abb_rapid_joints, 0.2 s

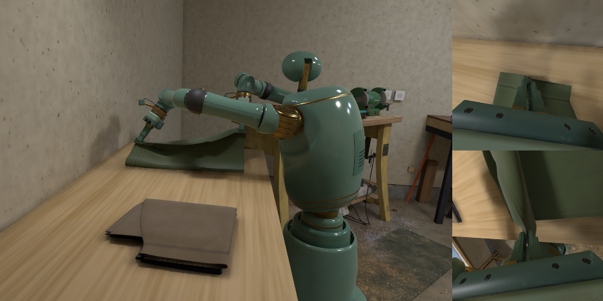R joints 119 5 -78 105 -96 92 44, 369 113 957, -19 34 -92, 46 -80 -39, 7. L joints 123 34 -111 70 -142 104 28, 714 371 893, 28 51 -81, 47 -81 -35, 6. Torso joints 154. Base. Camera -293 1326 1231, 50 -83 -27, -85 -53 6
T_ROB_R: MoveAbsJ [119.4,5.3,-78.4,104.8,-96.3,91.9,44.1], vmax, fine, tool0;
T_ROB_R: g_MoveTo 6.9;
T_ROB_L: MoveAbsJ [123.4,34.3,-111.2,70.2,-142.4,104.3,28.2], vmax, fine, tool0;
T_ROB_L: g_MoveTo 6.5;
Set_torso [154.4];
Set_base [0.0,0.0,0.0];

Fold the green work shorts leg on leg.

T_ROB_R: MoveAbsJ [117.8,7.2,-79.0,105.9,-96.4,91.1,43.3], vmax, fine, tool0;
T_ROB_R: g_MoveTo 7.7;
T_ROB_L: MoveAbsJ [122.8,32.9,-111.8,69.1,-142.8,104.6,28.2], vmax, fine, tool0;
T_ROB_L: g_MoveTo 7.4;
